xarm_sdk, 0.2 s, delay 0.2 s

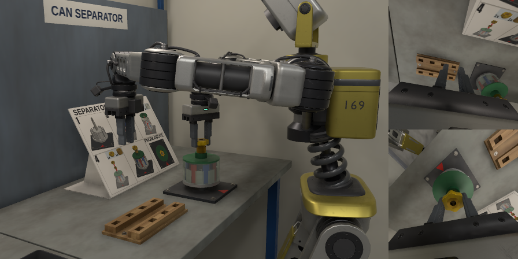R 337 -125 977, 0 0 -100, 67 75 0, 39. L 514 50 1017, 0 0 -100, -29 -96 0, 24. Base. Camera 114 1056 1248, 20 -96 -19, -98 -20 0
right.set_servo_cartesian([336.7, -124.7, 977.4, 179.9, 0.1, 138.3])
right.set_gripper_position(304)
left.set_servo_cartesian([514.2, 49.6, 1016.9, -180.0, 0.0, -17.1])
left.set_gripper_position(186)
base.move(0.0, 0.0, 0.0)

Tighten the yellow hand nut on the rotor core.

right.set_servo_cartesian([336.8, -124.7, 977.4, 179.8, 0.1, 138.3])
right.set_gripper_position(466)
base.move(0.1, -0.1, 0.0)
